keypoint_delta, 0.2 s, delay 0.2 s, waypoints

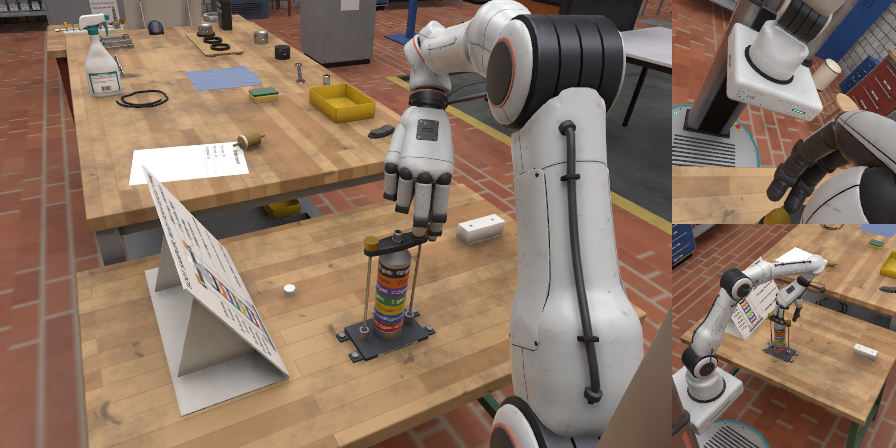R 172 470 732, 0 100 0, -17 0 -98, 32, tips 21 40 177, 34 93 178, 9 93 178, -14 58 92, -31 57 83. Base. Camera 725, 2 55 84, 100 -3 0

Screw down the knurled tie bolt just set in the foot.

R500497501490500495509500503t499500500i500500500m500500500r500500501l501500501 B500500500
